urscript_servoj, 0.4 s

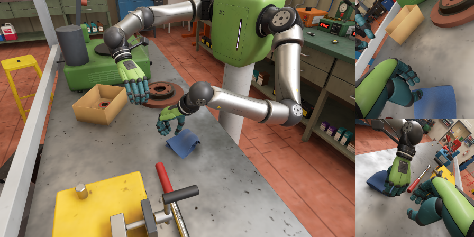R joints 88 11 -87 59 120 -58 -50, 622 92 177, 0 14 -99, 3 99 14, 19, tips 15 30 124, 21 64 125, 4 64 125, -12 64 122, -28 66 110. L joints 37 35 -29 96 69 -79 -33, 553 177 54, 2 -2 -100, -44 90 -2, 16, tips 15 -31 124, 21 -62 125, 4 -62 125, -13 -63 122, -28 -65 109. Camera 915 716 581, -47 -66 -59, -81 59 -1
servoj([1.5389, 0.1874, -1.5252, 1.0218, 2.0989, -1.0180, -0.8668]) # right
rq_move(205) # right
set_thumb([0.015, 0.030, 0.124]) # right
set_index([0.021, 0.064, 0.125]) # right
set_middle([0.004, 0.064, 0.125]) # right
set_ring([-0.012, 0.064, 0.122]) # right
set_little([-0.028, 0.066, 0.110]) # right
servoj([0.6405, 0.6188, -0.5061, 1.6786, 1.2076, -1.3784, -0.5710]) # left
rq_move(211) # left
set_thumb([0.015, -0.031, 0.124]) # left
set_index([0.021, -0.062, 0.125]) # left
set_middle([0.004, -0.062, 0.125]) # left
set_ring([-0.013, -0.063, 0.122]) # left
set_little([-0.028, -0.065, 0.109]) # left

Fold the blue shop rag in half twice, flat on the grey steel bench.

rq_move(204) # right
set_ring([-0.012, 0.065, 0.121]) # right
servoj([0.5881, 0.6843, -0.3963, 1.6926, 1.3836, -1.3756, -0.7010]) # left
set_thumb([0.015, -0.031, 0.125]) # left
set_index([0.021, -0.063, 0.125]) # left
set_middle([0.004, -0.063, 0.126]) # left
set_ring([-0.012, -0.062, 0.122]) # left
set_little([-0.027, -0.065, 0.109]) # left
